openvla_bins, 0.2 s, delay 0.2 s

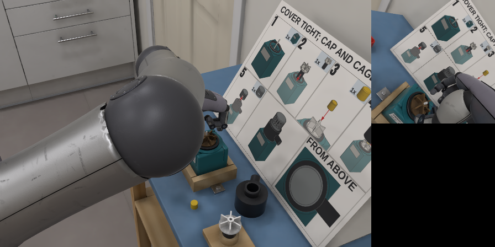R 41 13 809, 0 76 65, 91 -27 31, 27, tips 12 12 104, 12 67 105, 5 36 62, -8 34 55. Base. Camera 649, 0 -76 -65

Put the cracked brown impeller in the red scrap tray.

128 129 128 128 128 128 88 128 128 128 128 128 128 128 128 128 128 128 128 128 128 128
